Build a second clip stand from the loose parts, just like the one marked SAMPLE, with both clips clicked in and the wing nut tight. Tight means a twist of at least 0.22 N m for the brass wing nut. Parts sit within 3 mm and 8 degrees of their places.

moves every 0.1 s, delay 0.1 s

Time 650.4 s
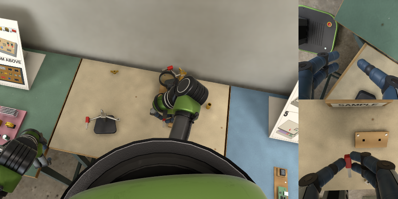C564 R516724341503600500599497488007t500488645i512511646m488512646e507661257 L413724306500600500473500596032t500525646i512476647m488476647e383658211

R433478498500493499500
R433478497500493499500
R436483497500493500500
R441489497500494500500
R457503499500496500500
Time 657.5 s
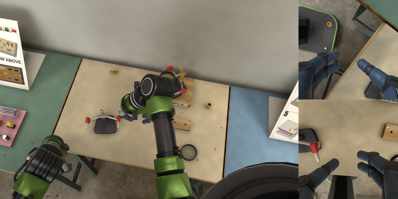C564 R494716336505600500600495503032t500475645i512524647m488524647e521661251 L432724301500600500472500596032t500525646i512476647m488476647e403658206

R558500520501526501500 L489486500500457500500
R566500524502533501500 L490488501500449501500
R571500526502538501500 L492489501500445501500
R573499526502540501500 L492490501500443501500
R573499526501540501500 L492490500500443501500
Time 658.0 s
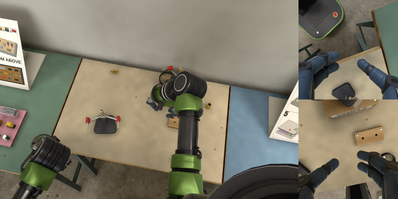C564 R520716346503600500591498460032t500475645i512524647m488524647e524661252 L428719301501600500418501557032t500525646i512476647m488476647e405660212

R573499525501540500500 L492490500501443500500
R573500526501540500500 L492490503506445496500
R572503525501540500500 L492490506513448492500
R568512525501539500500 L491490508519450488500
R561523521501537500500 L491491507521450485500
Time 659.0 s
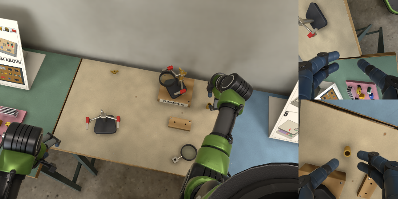C564 R567731362499600499517499401032t500475645i512524647m488524647e535657268 L421711307508590542451540423032t500525646i512476647m488476647e410660213

R498500499 L492493501503448479500
L492492500499447479500
L492492499496447479500
L493491498493448479500
L493491497490448479500
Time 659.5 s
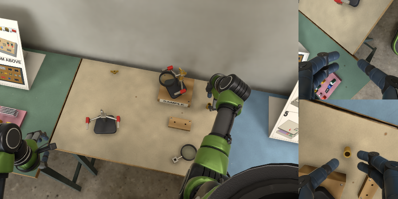C564 R567732362500600500517500401032t500475645i512524647m488524647e535657268 L418708308499589546534543417032t500525646i512476647m488476647e413660211

L492491496487449480500
L491490494483449481500
L491490492480450484500
L490489491477450486500
L490489491479450490500
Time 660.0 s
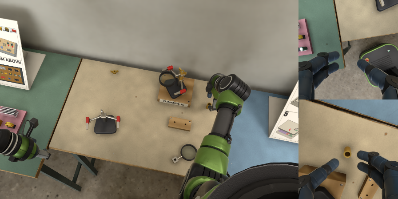C564 R567732362500600500517500401032t500475645i512524647m488524647e535657268 L414704305498598521592510463032t500525646i512476647m488476647e416661216

L490488492482449493500
L491489494489447496500
L492490496495445498500
L492491498499443499500
L492490499500443500500
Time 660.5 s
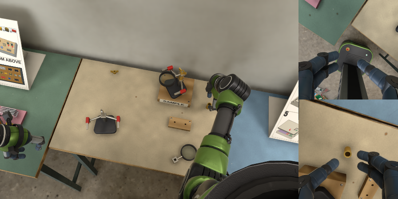C564 R567732362500600500517499401032t500475645i512524647m488524647e535657268 L410700303500600500591500541032t500525646i512476647m488476647e417661216

L491490499501443500500
L491490500500444501500
L492492500500445501500
L493493500499450501500
L495495499500466501500
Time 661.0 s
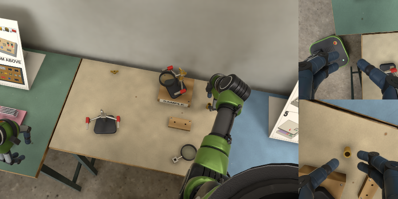C564 R567732362500600500517500401032t500475645i512524647m488524647e535657268 L407696303500600499536501593032t500525646i512476647m488476647e419659205

hold
hold
L500500499500499500500
hold
hold
R500511500t500503500i500497500m500497500
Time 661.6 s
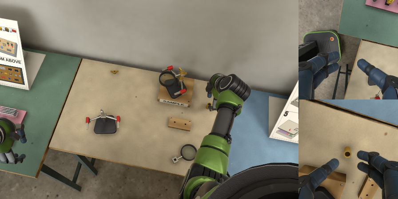C564 R567732362500600500517500401032t500475645i512524647m488524647e535657268 L406695303500600499507501600032t500525646i512476647m488476647e417658203

R500521500t500504499i500496499m500497499
R501527500t500503500i500497500m500498500
R501524500t500504499i500496499m500496499
R501515500t500499500i500501500m500501500
Rt500499500i500501500m500500501
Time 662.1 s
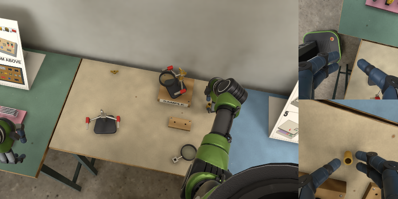C564 R567740363500600499517499401025t500478645i512521646m488521646e537656271 L406695303500600498507502600032t500525646i512476647m488476647e417658203

Rt500499501m500501501
hold
hold
Rt500504500i500497500m500495500
Rt500505500i500496500m500494500
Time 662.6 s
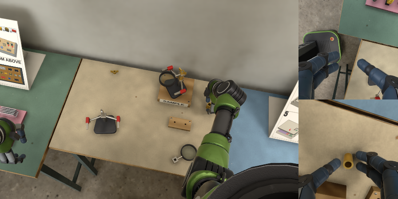C564 R567742363500600500517500401026t500478646i512521646m488521647e537656272 L406695303500600498507502600032t500525646i512476647m488476647e417658203

Rt500505500i500496500m500494500
Rt500505500i500496500m500494500
Rt500505500i500496500m500494500
Rt500505500i500496500m500494500
Rt500501500i500496501m500499500
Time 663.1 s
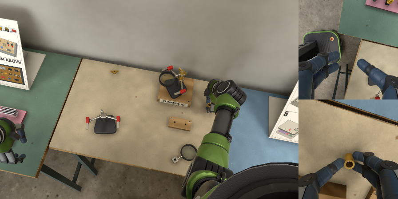C564 R567742363500600500517500401013t500485646i512516646m488513647e537656272 L406695303500600498507502600032t500525646i512476647m488476647e417658203

Ri500496500m500499499
Rt500499499i500495500
Ri500494499
Rt500506498i500498499m500496499
Rt500510497i500497498m500493498
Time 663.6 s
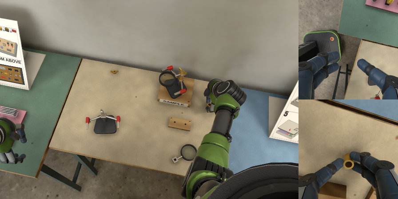C564 R568742363500600500517499401010t500484646i512510647m488512647e537656272 L406695303500600498507502600032t500525646i512476647m488476647e417658203

Rt500511497i500497498
R499497499t500508497i500495498m500493497
R499494499m500492497
R500484499m500491497
R499472499501499500500
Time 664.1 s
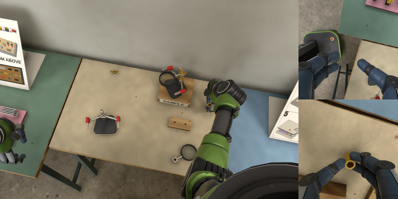C564 R567741363500600500517500401007t500487645i512511646m488512647e537656271 L406695303500600498507502600032t500525646i512476647m488476647e417658203

R493457498501490500500
R483448496500481500500t500508497i500494498m500491496
R466447493500471499500t500509497m500490496
R450454490500466499500t500510496i500493497m500489495
R437466488500463499500
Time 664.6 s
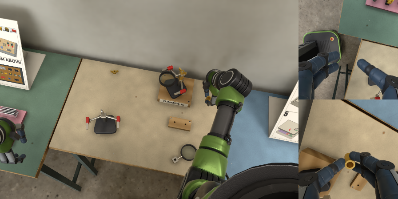C564 R560722362501600501539500408007t500487645i512510646m488512647e534658266 L406695303500600498507502600032t500525646i512476647m488476647e417658203

R430476487499463500500
R427483486499462500500m500490496
R426485486499462500500
R425486486500462500500
R425487486499463500500
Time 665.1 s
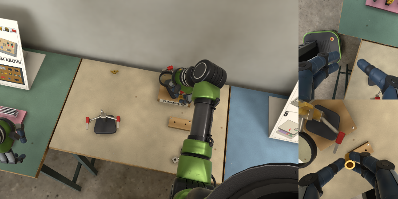C564 R533712357503600501579499439006t500487645i512510646m488512647e527660261 L406695303500600498507502600032t500525646i512476647m488476647e417658203

R425487486499463500500
R425487487499463499500
R425486486499462499500
R425487486499462499500
R425487486499462500500
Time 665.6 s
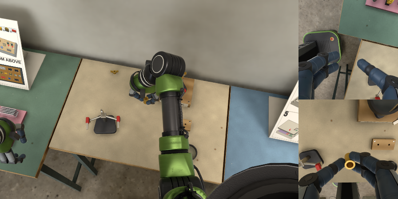C564 R497706351504600502600496496006t500487645i512510646m488512647e522659263 L406695303500600498507502600032t500525646i512476647m488476647e417658203

R425487486499463500500
R429488487499465500500
R435491487499468499500
R449501490499474499500
R465509493499482500500
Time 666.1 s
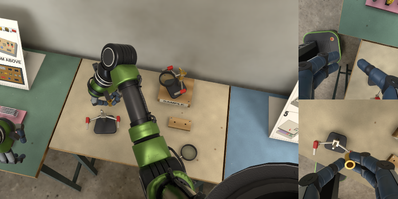C564 R467702346505600504588494547006t500487645i512510646m488512647e512656272 L406695303500600498507502600032t500525646i512476647m488476647e417658203

R482510496499490500500
R493506497
hold
R501500499500500501500
R501499499
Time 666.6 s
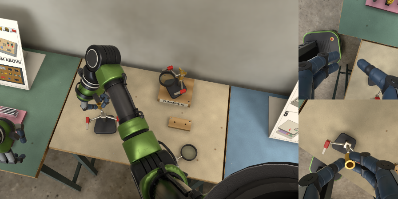C564 R460705345505600503581494558006t500487645i512510646m488512647e507654275 L406695303500600498507502600032t500525646i512476647m488476647e417658203

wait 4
R501499499
hold
hold
R500508500499500499500
R500515500498500497500
R500519500
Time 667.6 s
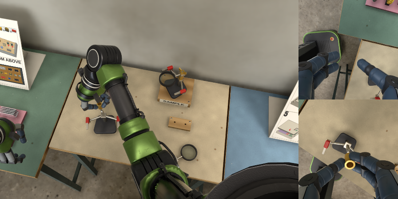C564 R460705345504600503581495558006t500487645i512510646m488512647e508654275 L406695303500600498507502600032t500525646i512476647m488476647e417658203

R500516500
R500514499
R500513499
R501515499i500495498m500489495
R501517499
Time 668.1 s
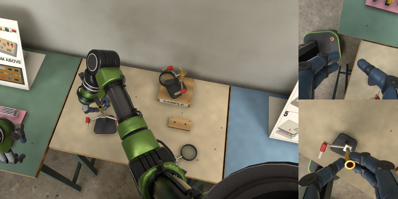C564 R460713345507600501581494558006t500487645i512510646m488512647e507653276 L406695303500600498507502600032t500525646i512476647m488476647e417658203

R501520499
R501520499
R501519499
R501515499
hold
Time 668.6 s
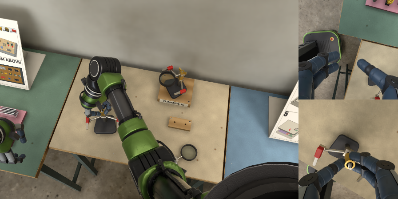C564 R460721345507600501581494558006t500487645i512510646m488511647e506653277 L406695303500600498507502600032t500525646i512476647m488476647e417658203

R500503499
hold
hold
hold
hold
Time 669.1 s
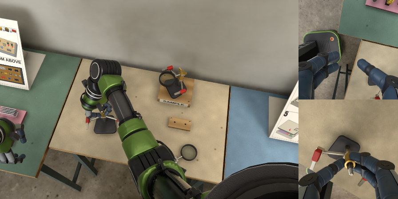C564 R460724345507600501581494558006t500487645i512510646m488511647e506653277 L406695303500600498507502600032t500525646i512476647m488476647e417658203

R501500499t500507498i500496499m500492497
Rt500502499i500499499m500498499
Rt500499500i500501500m500501500
Rt500498500i500502500m500502500
Rt500497500i500503500m500503500
Rt500496500i500505500m500505500
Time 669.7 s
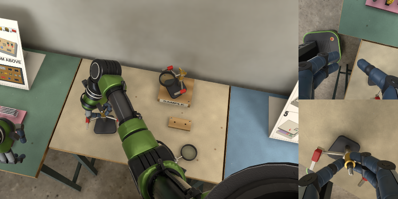C564 R460724345507600501581494558010t500486645i512511646m488513647e506653277 L406695303500600498507502600032t500525646i512476647m488476647e417658203

Rt500487500i500516500m500514500
Rt500480500i500522500m500520500
Rt500475500i500526500m500525499
Rt500473500i500527500m500527499
Rt500472500i500528500m500527500
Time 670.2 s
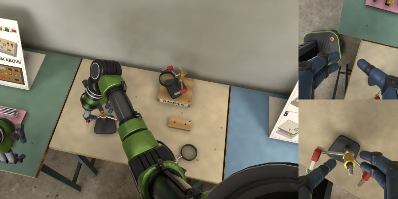C564 R460724345507600501581494558042t500470646i512528646m488529647e506653277 L406695303500600498507502600032t500525646i512476647m488476647e417658203

Rt500476500i500524500m500523500
Rt500480500i500521500m500521500
Rt500482498
Rt500486497
hold
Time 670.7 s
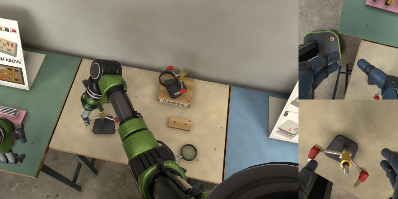C564 R460724345507600501581494558120t500431646i512568647m488568647e506653277 L406695303500600498507502600032t500525646i512476647m488476647e417658203

R500499499t500501500
R500498499
R501496499
R501492499t500502501
R501487499
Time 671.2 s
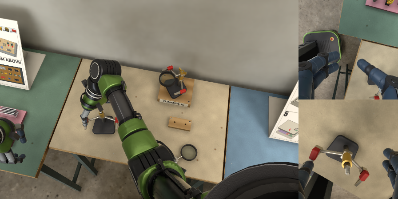C564 R460724345507600501581494558126t500428645i512570647m488570647e506653277 L406695303500600498507502600032t500525646i512476647m488476647e417658203

R503478498
R509474495
R528481488500501501500
R547494480500502501500
R563505473500503501500
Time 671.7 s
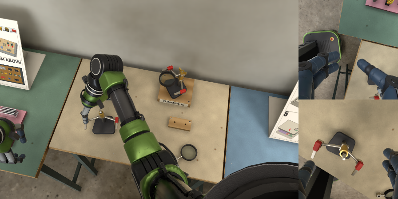C564 R463715344506600502581494558124t500429646i512570647m488570647e509655274 L406695303500600498507502600032t500525646i512476647m488476647e417658203

R570510470500503501500
R572513469500503501500
R572514469500503501500
R571515470500503501500
R571515470500504501500
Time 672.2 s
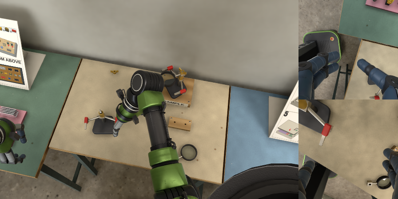C564 R492719331504600502584496554124t500429646i512570647m488570647e520661255 L406695303500600498507501600032t500525646i512476647m488476647e417658203

R572515470501505500500
R572515470503506500500
R572515471505506499500
R567518473505505498500
R553524478501503498500
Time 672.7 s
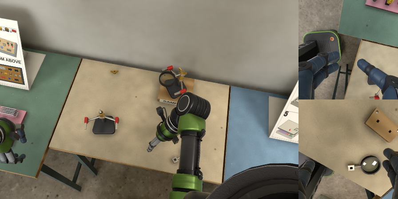C564 R524726318501600505588497548124t500429646i512570647m488570647e523662240 L406695303500600498507502600032t500525646i512476647m488476647e417658203

R537527483498500499500
R520520491497499500500
R509510496
hold
hold
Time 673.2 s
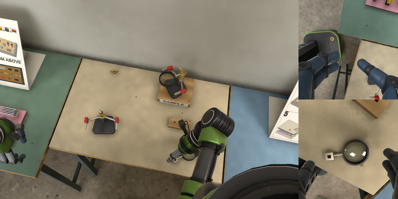C564 R539734312502600505589497546124t500429646i512570647m488570647e522662239 L406695303500600498507502600032t500525646i512476647m488476647e417658203

hold
R499511499498500500500t500503500i500497500m500497500
R499522499497499501500t500503501i500498501m500498501
R499527498497499501500t500502500i500498500m500498500
R499524499498499501500t500502500i500498500m500498500
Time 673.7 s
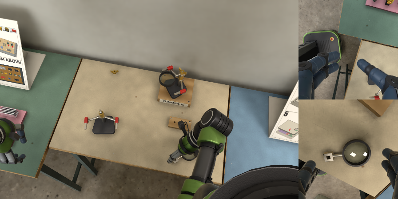C564 R539738311501600502589498546120t500431646i512568647m488568647e523662241 L406695303500600499507501600032t500525646i512476647m488476647e417658203

R499515498t500507501i500495501m500495501
Rt500501500i500501500m500501500
Rt500498499i500501499m500501499
hold
R500500499
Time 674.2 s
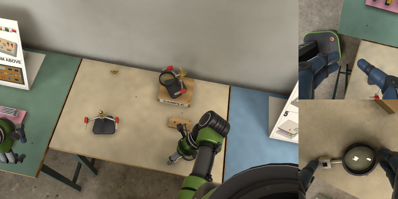C564 R539745311501600500588499547115t500434646i512566647m488567647e524662243 L406695303500600498507502600032t500525646i512476647m488476647e417658203

Rt500504500i500497500m500497500
Rt500505500i500495500m500495500
Rt500505500i500495500m500495500
Rt500504500i500495500m500495500
Rt500505500i500495500m500495500
Rt500505500i500495500m500495500
Rt500505500i500495500m500495500
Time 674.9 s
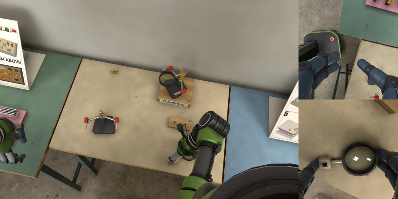C564 R539745311501600500588499547105t500439646i512560647m488561647e524662243 L406695303500600498507502600032t500525646i512476647m488476647e417658203

Rt500499500i500499500m500495500
Rt500504501i500497501m500497501
Rt500509501i500494501m500495501
Rt500514501i500491501m500493501
Rm500492501
Rt500512501i500490501m500490501
hold
R500499499
R500497499
R499494499
R498483500
R495473501502497499500
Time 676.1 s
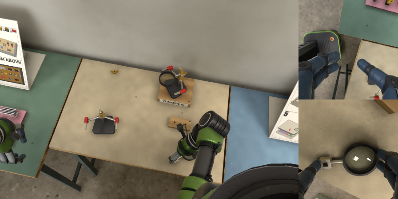C564 R539744311501600500588499547097t500443646i512557647m488557647e524662243 L406695303500600498507502600032t500525646i512476647m488476647e417658203

R486470506507484497500
R475474511513468494500
R467479514516455492500
R465482514516449491500
R465484513514446491500
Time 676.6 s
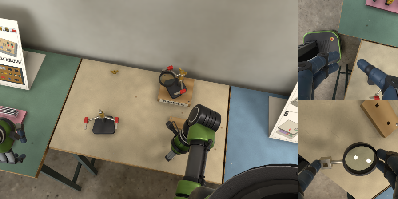C564 R532733315505599514569487571097t500443646i512557647m488557647e522662237 L406695303500600498507502600032t500525646i512476647m488476647e417658203

R467486512512445491500
R467486511509445491500
R468486510506445491500
R468486509504445490500
R468486508501445489500
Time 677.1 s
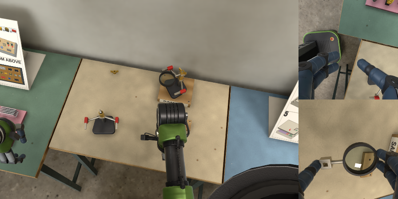C564 R517727321498595532492468594097t500443646i512557647m488557647e523662234 L406695303500600498507502600032t500525646i512476647m488476647e417658203

R468486507499445488500
R467485506496445487500
R467485506494446486500
R465484505491446486500
R464483504488447486500
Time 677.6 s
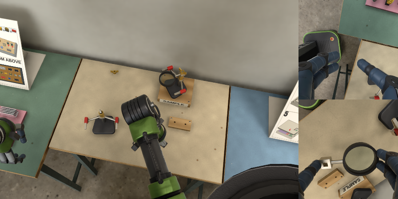C564 R502721325491597524419478555097t500443646i512557647m488557647e523662240 L406695303500600498507502600032t500525646i512476647m488476647e417658203

R463481504486447486500
R463482505487447489500
R463482506491446492500
R464483507495445496500
R464483508498444499500
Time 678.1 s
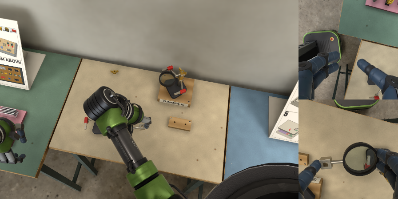C564 R488714327498600503401499487097t500443646i512557647m488557647e517661251 L406695303500600498507502600032t500525646i512476647m488476647e417658203

R465484508500444500500
R465485508500444501500
R465486509500443501500
R465488509500444502500
R470496509501452502500
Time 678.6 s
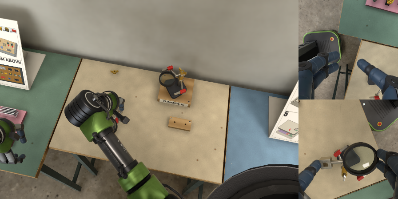C564 R470707331501600498452499412097t500443646i512557647m488557647e515661250 L406695303500600498507502600032t500525646i512476647m488476647e417658203

R477505506501463502500
R487507503500478501500
R495505500500490501500
R499501499
hold
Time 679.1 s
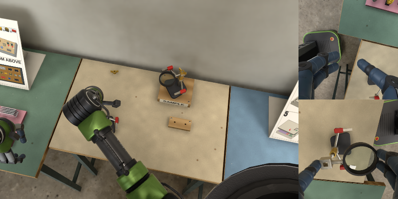C564 R461707335501600499502499400097t500443646i512557647m488557647e515661251 L406695303500600498507502600032t500525646i512476647m488476647e417658203

R501499499500500501500
hold
hold
R498508500
R495515501499501500500
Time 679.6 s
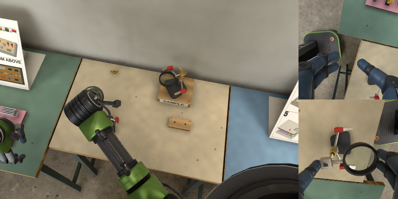C564 R461708335500600499503499400097t500443646i512557647m488557647e515661250 L406695303500600498507502600032t500525646i512476647m488476647e417658203

R495518501
R497515500
R500512499
R500511499
R501510499
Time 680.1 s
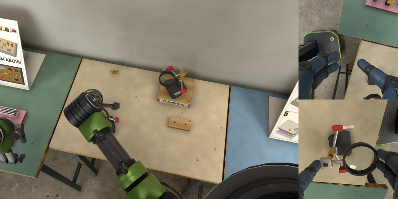C564 R459714335500600498502498400097t500443646i512557647m488557647e514661251 L406695303500600498507502600032t500525646i512476647m488476647e417658203

R501510499
R500509499
R500508499
hold
hold
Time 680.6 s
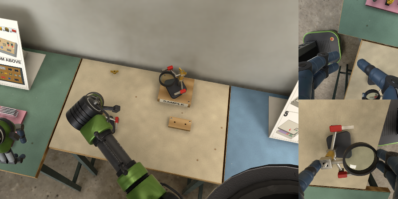C564 R459718335500600498502498400097t500443646i512557647m488557647e514661251 L406695303500600498507502600032t500525646i512476647m488476647e417658203

R501500499
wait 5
R501500499
hold
hold
Rt500506501i500495501m500495501
R501501499t500500501i500500501m500500501
Rt500498500i500501500m500501500
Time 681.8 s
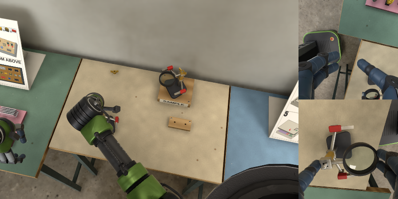C564 R460719335500600499502499400098t500443646i512558647m488558647e514661251 L406695303500600498507502600032t500525646i512476647m488476647e417658203

Rt500497500i500502500m500502500
Rt500497500i500504500m500504500
Rt500492500i500508500m500508500
Rt500489500i500510500m500510500
R500499499
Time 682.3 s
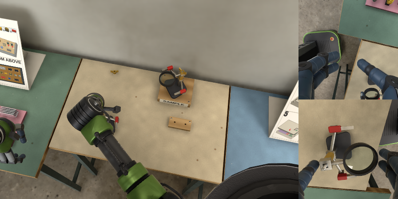C564 R460720335500600498502498400112t500435646i512565647m488565647e515661251 L406695303500600498507502600032t500525646i512476647m488476647e417658203

hold
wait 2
R500498499
R500494499
R501490499
R501484499
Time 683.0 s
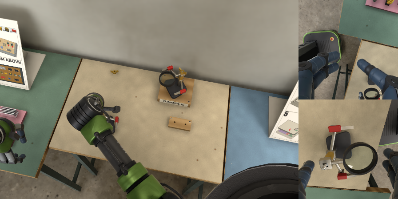C564 R460719335500600498502498400125t500428646i512570647m488570647e514661251 L406695303500600498507502600032t500525646i512476647m488476647e417658203

R501478499
R500477499
R500485499
hold
hold
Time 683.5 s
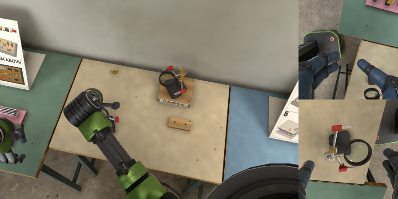C564 R460712335500600498502498400125t500428646i512570647m488570647e514661251 L406695303500600498507502600032t500525646i512476647m488476647e417658203

hold
R502496517t500508500i500493500m500493500
R504492536t500512500i500489500m500489500
R506488555i500489499m500490499
R507487563501500500500t500510499i500490499m500490499
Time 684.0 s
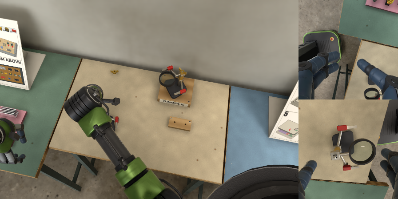C564 R460711338500600498502498400116t500433646i512566647m488566647e512660255 L406695303500600499507501600032t500525646i512476647m488476647e417658203

R507485568t500511500i500489500m500489500
R507485569502501500500t500511500i500488500m500488500
R508484569t500512500i500488500m500488500
R508484569502501500500t500511500i500488500m500488500
R508484569t500512500i500488500m500488500
